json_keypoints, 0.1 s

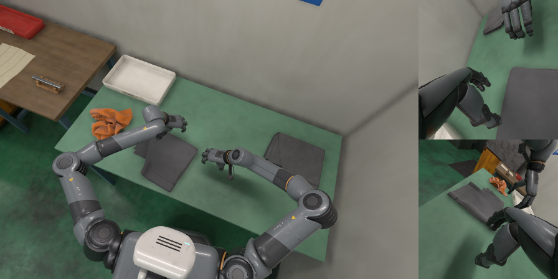R 498 -86 111, 1 1 -100, 31 95 1, 70, tips 17 3 123, 28 90 124, 6 90 125, -16 90 121. L 626 137 138, 7 16 -98, -51 86 11, 70, tips 17 -3 123, 28 -90 125, 6 -90 124, -16 -90 121. Base. Camera 108 -56 1162, 44 1 -90, 17 -98 8
{"right": {"points": [497.4, -87.1, 231.0, 484.2, -129.2, 110.6, 511.9, -43.4, 111.4], "thumb": [16.7, 3.4, 123.4], "index": [27.5, 90.3, 124.4], "middle": [5.6, 89.7, 124.6], "ring": [-16.5, 90.4, 120.8]}, "left": {"points": [617.6, 117.0, 256.0, 603.1, 175.2, 142.7, 648.9, 98.1, 133.1], "thumb": [17.0, -3.4, 123.3], "index": [27.5, -90.3, 124.5], "middle": [5.6, -89.9, 124.4], "ring": [-16.4, -90.0, 121.0]}, "base": [0.0, 0.0, 0.000]}

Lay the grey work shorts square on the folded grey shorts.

{"right": {"points": [497.4, -86.7, 230.7, 484.3, -128.6, 110.4, 511.8, -43.4, 111.1], "thumb": [16.8, 4.0, 123.4], "index": [27.4, 90.2, 124.4], "middle": [5.6, 89.6, 124.4], "ring": [-16.4, 90.6, 120.8]}, "left": {"points": [645.5, 141.9, 255.4, 620.6, 193.0, 140.6, 678.6, 125.2, 132.8], "thumb": [17.1, -3.5, 123.4], "index": [27.4, -90.2, 123.8], "ring": [-16.3, -90.1, 121.0]}}
